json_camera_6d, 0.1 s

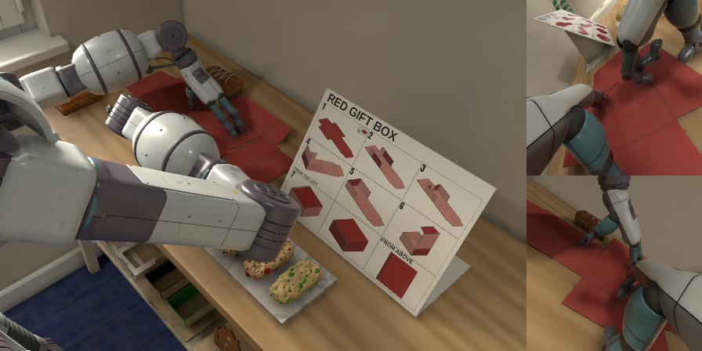R -208 -53 1419, 8 68 73, 74 -53 41, 33, tips 24 20 137, 24 93 136, 8 55 93. L -147 -163 1527, 10 62 78, -77 -45 46, 119, tips 16 18 150, 34 -158 139, 4 -158 148. Base. Camera 938, 0 -73 -68
{"right": {"position": [-0.208, -0.053, 1.419], "rotation": [-0.664, -0.511, 0.545, 0.743, -0.532, 0.407], "gripper": 0.033, "thumb": [0.024, 0.020, 0.137], "index": [0.024, 0.093, 0.136], "middle": [0.008, 0.055, 0.093]}, "left": {"position": [-0.147, -0.163, 1.527], "rotation": [-0.634, 0.646, -0.425, -0.766, -0.452, 0.457], "gripper": 0.119, "thumb": [0.016, 0.018, 0.150], "index": [0.034, -0.158, 0.139], "middle": [0.004, -0.158, 0.148]}, "base": [0.000, 0.000, 0.000]}

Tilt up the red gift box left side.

{"right": {"position": [-0.203, -0.060, 1.419], "rotation": [-0.661, -0.515, 0.547, 0.744, -0.546, 0.384], "gripper": 0.017, "thumb": [0.024, 0.027, 0.134], "index": [0.024, 0.093, 0.136], "middle": [0.008, 0.054, 0.093]}, "left": {"position": [-0.149, -0.154, 1.535], "rotation": [-0.645, 0.631, -0.430, -0.759, -0.464, 0.457], "gripper": 0.119, "thumb": [0.019, 0.015, 0.151], "index": [0.034, -0.158, 0.139], "middle": [0.008, -0.155, 0.150]}, "base": [0.000, 0.000, 0.000]}
